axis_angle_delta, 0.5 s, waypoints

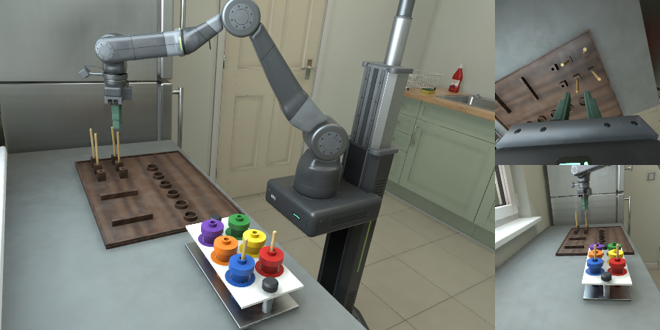R 611 -328 167, 0 0 -100, -36 -93 0, 26. Base. Camera 836 800 523, -49 -78 -39, -86 50 9

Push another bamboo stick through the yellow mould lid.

position: -0.1 0.1 -5.3; rotation: 0.14 0.17 -0.97 0.3
base: 0.0 0.0 0.0
